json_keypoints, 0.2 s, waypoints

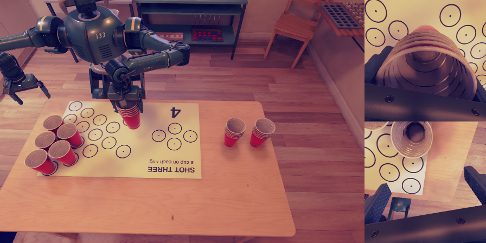R 378 -237 252, 0 1 -100, 34 -94 0, 110. L 473 230 297, 0 0 -100, 1 -100 0, 91. Base. Camera 1020 452 975, -58 0 -81, -1 100 1
{"right": {"points": [377.5, -237.6, 371.5, 355.5, -175.9, 251.8, 399.8, -298.1, 251.2]}, "left": {"points": [473.0, 229.8, 417.2, 473.4, 174.6, 297.2, 472.1, 285.3, 297.3]}, "base": [0.0, 0.0, 0.000]}

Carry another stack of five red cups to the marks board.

{"right": {"points": [377.5, -237.9, 372.1, 355.6, -176.2, 252.3, 399.3, -298.7, 251.9]}, "left": {"points": [474.9, 219.7, 417.3, 472.2, 165.5, 297.3, 477.1, 274.3, 297.4]}, "base": [-0.1, 0.3, 0.000]}
